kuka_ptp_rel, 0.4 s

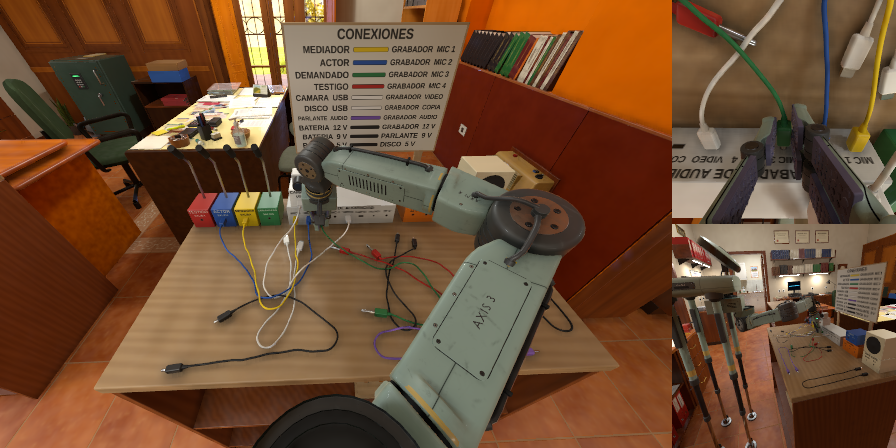R joints 51 105 -87 108 90 -78 57, 772 42 50, 32 1 -95, -4 100 0, 14. Torso joints 618. Base. Head 0 41. Camera 239 0 506, 75 0 -66, 0 -100 0

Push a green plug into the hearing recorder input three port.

PTP_REL {A1 -0.78, A2 -0.25, A3 -0.15, A4 -1.56, A5 -0.09, A6 -0.10, A7 -0.84}
GRIP(9.0)
